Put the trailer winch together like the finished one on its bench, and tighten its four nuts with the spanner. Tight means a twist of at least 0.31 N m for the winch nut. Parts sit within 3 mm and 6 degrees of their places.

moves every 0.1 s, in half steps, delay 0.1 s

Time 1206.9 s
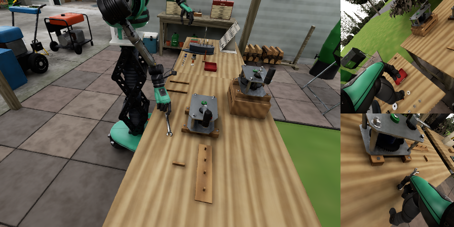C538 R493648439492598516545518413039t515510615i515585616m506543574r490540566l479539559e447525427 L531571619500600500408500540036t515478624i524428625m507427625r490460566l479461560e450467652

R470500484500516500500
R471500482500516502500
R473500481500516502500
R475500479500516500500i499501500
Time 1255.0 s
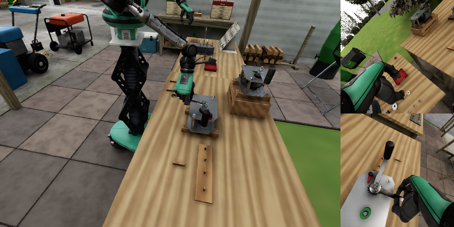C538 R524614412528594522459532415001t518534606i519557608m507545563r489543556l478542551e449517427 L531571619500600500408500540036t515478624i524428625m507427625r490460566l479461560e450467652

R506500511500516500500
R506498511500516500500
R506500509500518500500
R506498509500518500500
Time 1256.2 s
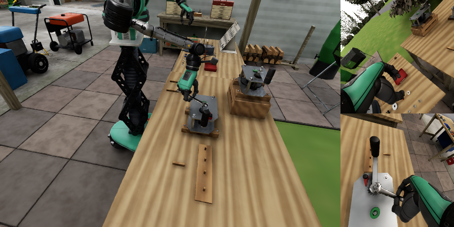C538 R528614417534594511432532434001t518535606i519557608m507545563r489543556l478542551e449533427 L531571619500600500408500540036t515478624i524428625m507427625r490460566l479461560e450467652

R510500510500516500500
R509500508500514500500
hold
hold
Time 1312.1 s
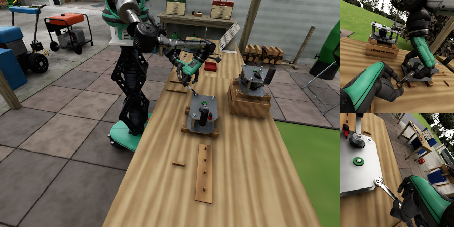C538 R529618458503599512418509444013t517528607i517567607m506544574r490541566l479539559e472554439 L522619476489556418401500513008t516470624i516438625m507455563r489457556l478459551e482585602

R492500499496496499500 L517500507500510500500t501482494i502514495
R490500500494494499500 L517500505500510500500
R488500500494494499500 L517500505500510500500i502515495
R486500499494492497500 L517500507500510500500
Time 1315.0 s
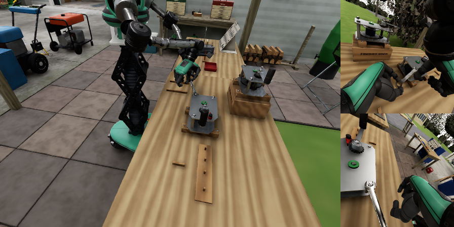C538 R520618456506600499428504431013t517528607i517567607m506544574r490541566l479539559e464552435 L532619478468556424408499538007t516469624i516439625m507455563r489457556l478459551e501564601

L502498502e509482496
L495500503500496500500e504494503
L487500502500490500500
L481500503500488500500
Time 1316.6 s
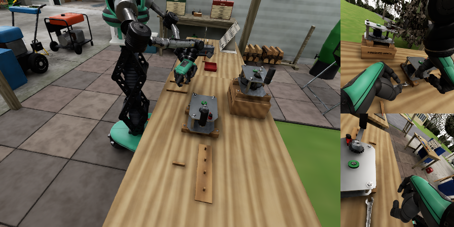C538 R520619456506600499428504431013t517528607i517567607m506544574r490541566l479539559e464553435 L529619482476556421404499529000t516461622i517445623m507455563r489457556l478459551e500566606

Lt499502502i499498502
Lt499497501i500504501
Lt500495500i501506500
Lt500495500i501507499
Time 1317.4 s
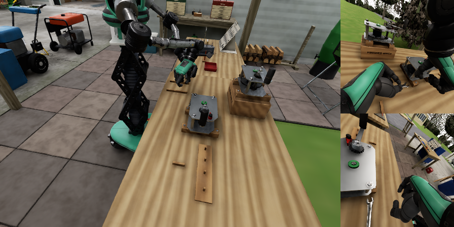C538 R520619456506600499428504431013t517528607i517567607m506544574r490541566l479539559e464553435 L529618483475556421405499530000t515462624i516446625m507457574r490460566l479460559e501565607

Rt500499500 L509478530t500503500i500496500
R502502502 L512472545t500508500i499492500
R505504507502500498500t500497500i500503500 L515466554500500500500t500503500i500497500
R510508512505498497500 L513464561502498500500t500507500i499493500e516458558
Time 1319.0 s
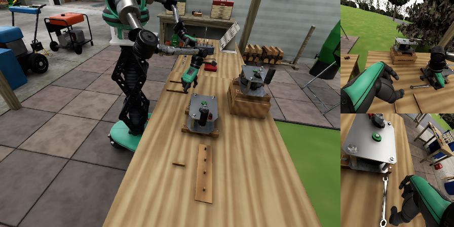C538 R534634469514598515434521428035t515513611i515581612m506544574r490541566l479539559e471562444 L534598532488567427401499515017t515475624i515431625m507457575r490460566l479460559e499540650

R509542504t500498502i500501502 L500480565508494499500
R508536503t500499501 L500482553506494499500
R508528501 L501484541504496499500
R506518499 L501490529504498499500e487480516
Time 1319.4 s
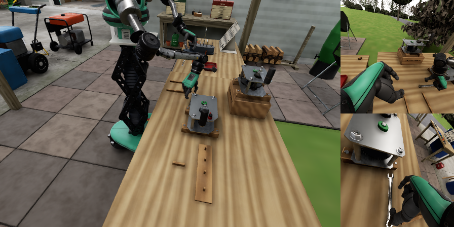C538 R536643470514598516434521428039t515509615i515584616m506544574r490541566l479539559e473566448 L534593546493571430400499509017t515475624i515431625m507457575r490460566l479460559e492532661

R504512499 L501494516
R502510500
R500510500 L500498502
R498512500
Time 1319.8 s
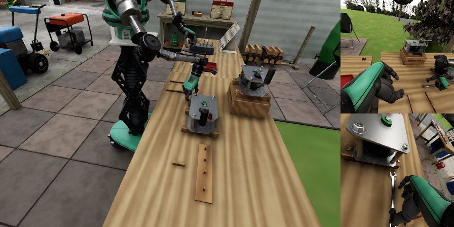C538 R537645469514598516434522428039t515509615i515584616m506544574r490541566l479539559e474567449 L535592549493572431400499509017t515475624i515431625m507457575r490460566l479460559e491530662

R498510500
R500506500
R500504500
hold
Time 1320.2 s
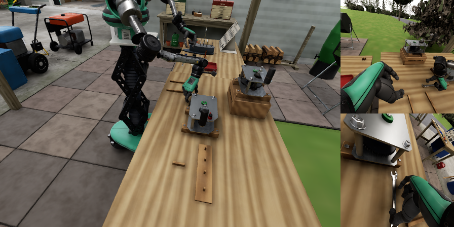C538 R537647469514598516434522428039t515509615i515584616m506544574r490541566l479539559e474568449 L535592549493572431400499509017t515475624i515431625m507457575r490460566l479460559e490530662

hold
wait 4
R498500502
hold
hold
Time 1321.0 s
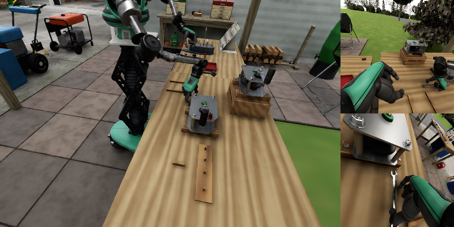C538 R536648470514598516434522428039t515509615i515584616m506544574r490541566l479539559e474568449 L535592549493572431400499509017t515475624i515431625m507457575r490460566l479460559e490530662

R502500500
R507500497
R511500496
R515498497
R517498497500498500500
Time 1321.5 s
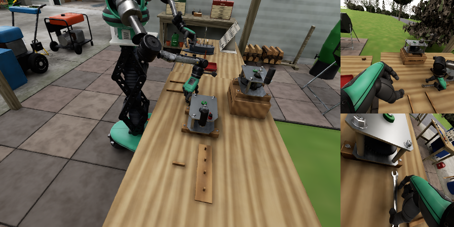C538 R538648469514598516434521428039t515509615i515584616m506544574r490541566l479539559e475568450 L535592549493572431400499509017t515475624i515431625m507457575r490460566l479460559e490530662

R517500495500496500500
R517500495
R519500495500496500500
R521498498
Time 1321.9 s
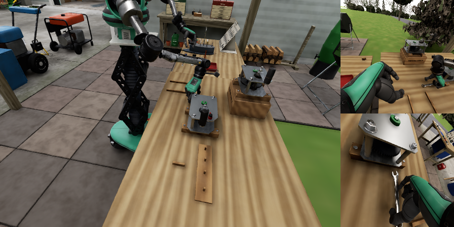C538 R541648468514598516435521427039t515509615i515584616m506544574r490541566l479539559e476569451 L535592549493572431400499509017t515475624i515431625m507457575r490460566l479460559e490530662

R523500498500496500500
R523500498500496500500
R524498500500496498500
R526498501500496498500
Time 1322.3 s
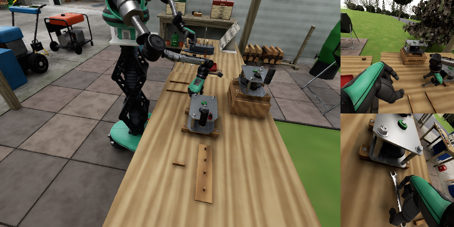C538 R545648468513598517437521425039t515509615i515584616m506544574r490541566l479539559e479569454 L535592549493572431400499509017t515475624i515431625m507457575r490460566l479460559e490530662

R528500503500496500500
R528500505498496500500
R525500507498494500500
R525498507
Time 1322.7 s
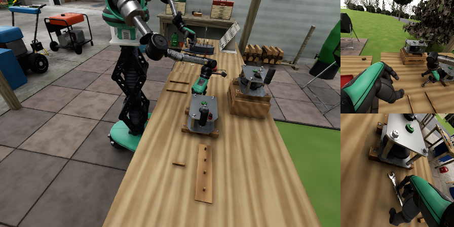C538 R551648468513598517439521424039t515509615i515584616m506544574r490541566l479539559e483569458 L535592549493572431400499509017t515475624i515431625m507457575r490460566l479460559e490530662

R525498509500496500500
R524498511500496500500
R524500513500494500500
R524500513
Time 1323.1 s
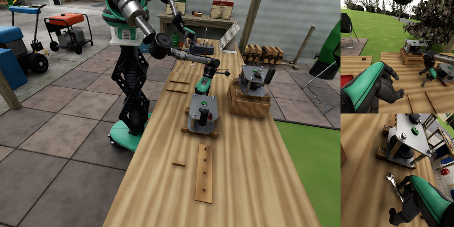C538 R557648470512598517442521421039t515509615i515584616m506544574r490541566l479539559e488569463 L535592549493572431400499509017t515475624i515431625m507457575r490460566l479460559e490530662

R524500515500496498500e519492518
R520500514500496498500
R518500513500496500500
R516500515500496500500
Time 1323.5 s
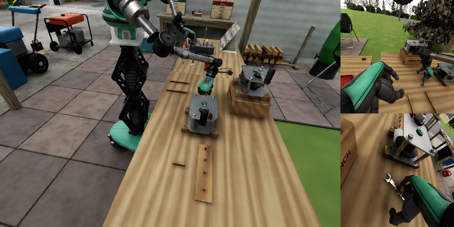C538 R561648473512598518445521420039t515509615i515584616m506544574r490541566l479539559e492568467 L535592549493572431400499509017t515475624i515431625m507457575r490460566l479460559e491530662

R516500515
R514500513500496500500i501500501
R512500514
R508498512
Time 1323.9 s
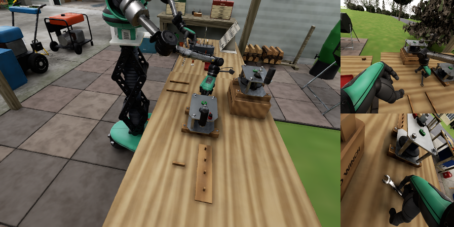C538 R564648476511598518447521418040t515509615i515584616m506544574r490541566l479539559e495567471 L535592549493572431400499509017t515475624i515431625m507457575r490460566l479460559e490530662

R501498506498498502500
R494494501493498503500t500503496i500497496
R486492497491500504500t500503499i499498500
R482492497489500506500t500505500i500495500m500500498r500500498l500500498
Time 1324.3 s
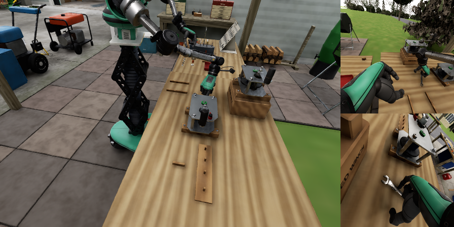C538 R564647477510598516447519417038t515510614i516583616m506544574r490541566l479539559e495567472 L535592549493572431400499509017t515475624i515431625m507457575r490460566l479460559e490530662

R478496496488500508500t500501497i500499496m500500501r500500501l500500501
R478500496486500510500t501506493i501494492l500500501
R480504496486500510500t502509493i501492493m500500501
R484506499488500508500t501509496i501490497
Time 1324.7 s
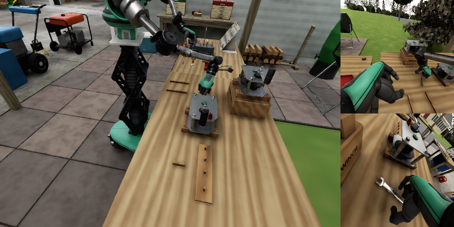C538 R560646476505600508447509416031t515515610i516578611m506544574r490541566l479539560e495568472 L535592549493572431400499509017t515475624i515431625m507457575r490460566l479460559e490530662

R486506497491500504500t501509499i501494499
R490506498495500503500t501507500i501495500
R494504499t500497500i500499500r500500499
R498500500500500502500t500498499i501496499m500500498r500500498l500500498
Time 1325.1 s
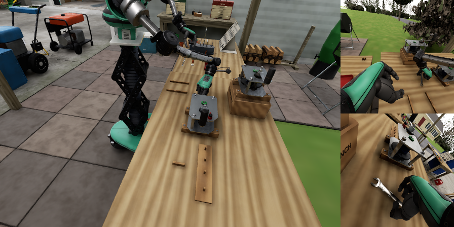C538 R557648475501600501446502416015t517526607i517569608m506544574r490541566l479539560e495568474 L535592549493572431400499509017t515475624i515431625m507457575r490460566l479460559e490530662

Rt500500499i500498500m500499500r500499500l500499500
Rt500503500m500500501
Rt500501500r500500501l500500501
R500500500500502500500t500502500i500497499m500500499r500501499l500501499
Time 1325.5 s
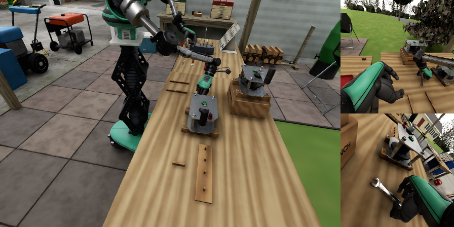C538 R557648475500600501446501416013t517526606i517566608m506543574r490540566l479538560e495568474 L535592549493572431400499509017t515475624i515431625m507457575r490460566l479460559e490530662

R500504498500510500500t500499500i500499500m499500500r500501500l500501500
R503506496500518500500t500502499i500497499m500500499r500500499l501500499
R503508494500518500500t501501500i500501500m500500501r500500501l500500501
R503508496500514500500 L500500500
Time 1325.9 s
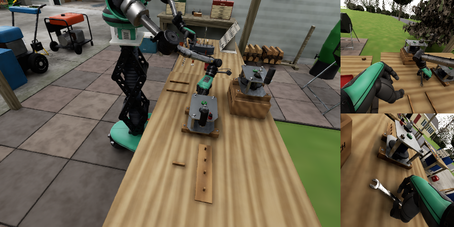C538 R557649475500600501440501420011t517527606i518564607m506543573r490541565l479539559e496568477 L535592549493572431400499509017t515475624i515431625m507457575r490460566l479460559e490530662

R500510498500510500500
R500510498
R500510498
R500510500
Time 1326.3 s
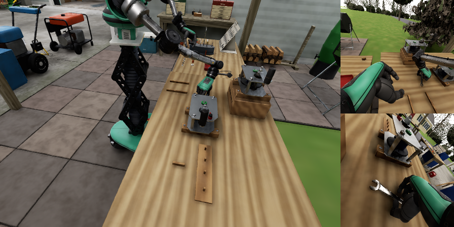C538 R557651474500600501435501424011t518528606i518566607m506543574r490541566l478539560e498568481 L535592549493572431400499509017t515475624i515431625m507457575r490460566l479460559e491530662

R500510502
R500510500
R500506500
R500498500i500500501
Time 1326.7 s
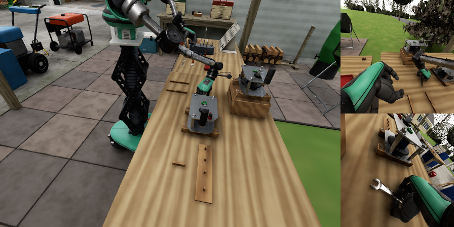C538 R557653474500600501435501424011t518528606i518565607m506543574r490541566l478539560e498568483 L535592549493572431400499509017t515475624i515431625m507457575r490460566l479460559e491530662

hold
hold
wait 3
Rt500503500i500497500
R500500502498500500500t499505500i500495500
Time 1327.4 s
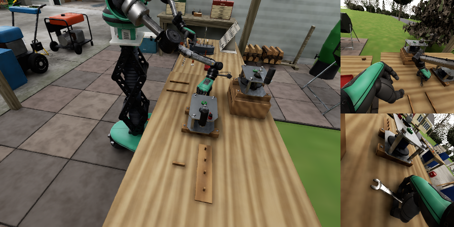C538 R557653474500600501435501424011t518528606i518565607m506543574r490541566l478539560e498568482 L535592549493572431400499509017t515475624i515431625m507457575r490460566l479460559e491530662

hold
Rt500503500i501495500
Ri500495500
Rt500502500i500495500
